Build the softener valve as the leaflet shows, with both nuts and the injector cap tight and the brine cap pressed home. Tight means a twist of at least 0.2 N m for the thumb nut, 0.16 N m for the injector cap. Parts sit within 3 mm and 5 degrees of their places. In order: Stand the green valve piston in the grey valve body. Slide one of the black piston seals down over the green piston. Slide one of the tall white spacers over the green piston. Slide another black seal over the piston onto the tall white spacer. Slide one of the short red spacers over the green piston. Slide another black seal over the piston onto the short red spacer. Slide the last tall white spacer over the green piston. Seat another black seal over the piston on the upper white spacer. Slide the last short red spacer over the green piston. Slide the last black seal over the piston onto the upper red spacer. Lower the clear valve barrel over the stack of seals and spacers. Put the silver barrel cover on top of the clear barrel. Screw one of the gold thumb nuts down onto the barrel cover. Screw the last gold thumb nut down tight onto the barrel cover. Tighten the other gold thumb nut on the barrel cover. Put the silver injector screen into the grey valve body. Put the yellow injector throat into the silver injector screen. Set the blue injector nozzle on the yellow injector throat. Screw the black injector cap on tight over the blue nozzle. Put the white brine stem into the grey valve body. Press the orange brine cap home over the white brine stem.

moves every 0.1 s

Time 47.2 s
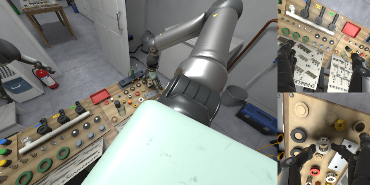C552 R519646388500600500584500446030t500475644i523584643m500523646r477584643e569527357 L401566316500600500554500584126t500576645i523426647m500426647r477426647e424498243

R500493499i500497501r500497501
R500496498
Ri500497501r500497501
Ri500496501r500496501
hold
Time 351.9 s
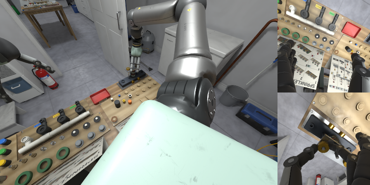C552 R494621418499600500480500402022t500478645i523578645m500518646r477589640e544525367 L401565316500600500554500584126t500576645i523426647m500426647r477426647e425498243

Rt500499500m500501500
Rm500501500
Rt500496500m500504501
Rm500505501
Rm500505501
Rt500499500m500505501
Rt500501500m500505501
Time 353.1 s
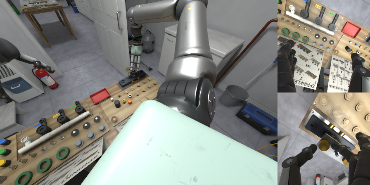C552 R494618418499600500483500401033t500475645i523579644m500526646r477589640e544524366 L401565316500600500554500584126t500576645i523426647m500426647r477426647e425498243

R500497498500473500500i500514492m500499500
R500499498500461500500t500498500i500513491m500499500r500506496
R501499498501453500500i500512491r500508494
R501499499501451500500i500509493r500506495e494492499
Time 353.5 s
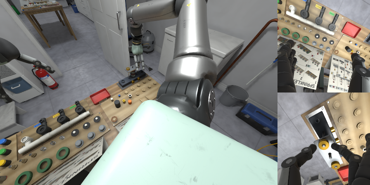C552 R494618418500600499528499404033t500474645i523593636m500525646r477597634e543520365 L401565316500600500554500584126t500576645i523426647m500426647r477426647e425498243

R501498499500450500500
R501499498500450500500i500504497r500503497
R500498498501450500500i500503498
R500498499501450500500
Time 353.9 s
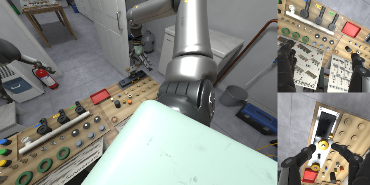C552 R495619418500600500591500458034t500473645i523602629m500525646r477602630e540516364 L401566316500600500554500584126t500576645i523426647m500426647r477426647e424498243

R500498499500450500500
R501498498500450500500e490492497
R501498498500450501500
R500499498500450501500
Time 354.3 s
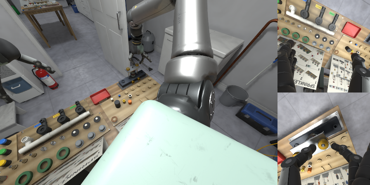C552 R495618419500600500595500532034t500473645i523603629m500525646r477603629e536511362 L401565316500600500554500584126t500576645i523426647m500426647r477426647e424498243

R500499498500451500500
R500499499501450500500
R500498499501455500500
R501498498500465500500
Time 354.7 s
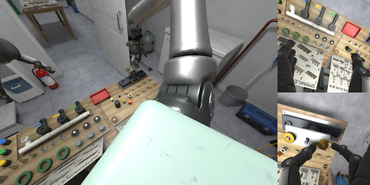C552 R494618419500600500549500587034t500473645i523603629m500525646r477603629e531506360 L401565316500600500554500584126t500576645i523426647m500426647r477426647e424498243

R501500498500477500500
R501503499500490501500
R500505499
R500505499
